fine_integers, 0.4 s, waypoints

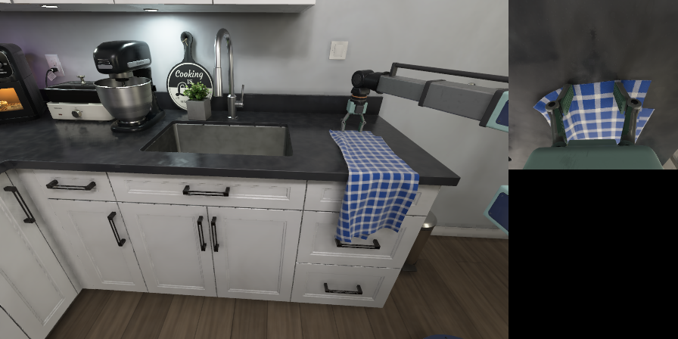R 751 364 926, 3 0 -100, -2 -100 0, 68. Base. Camera -342 764 1314, 87 5 -50, 6 -100 1
75065,36420,92593,-31410,307,-507,6817,0,0,0

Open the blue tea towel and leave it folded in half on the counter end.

73004,34541,93253,-31405,23,-498,4604,0,3,0
